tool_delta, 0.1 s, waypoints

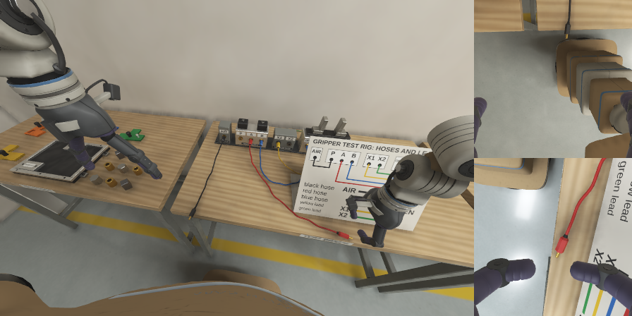R 340 463 168, 0 100 -1, 9 1 100, 29, tips 0 -23 130, 0 23 130. L -233 246 201, 0 100 0, 99 0 -15, 126, tips 0 75 146, 0 -74 147. Base. Camera 1453, 0 73 68, 100 0 0

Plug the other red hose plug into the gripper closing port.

R467513557499501526499i500500500 L500500500500500500500 B500500499
